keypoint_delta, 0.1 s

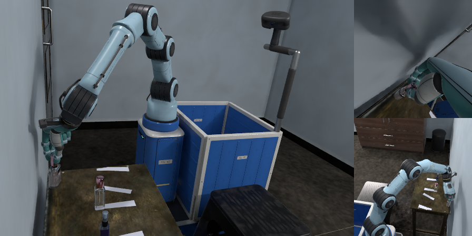R -356 479 821, -3 100 1, -73 -3 68, 11, tips 18 42 147, 28 70 149, 8 71 148, -12 51 67, -26 50 61. Camera 590, 4 34 94, 99 -12 0

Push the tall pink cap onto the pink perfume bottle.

R502500501491500507507501492t502521492i497489495m499490496r500500499l501499500
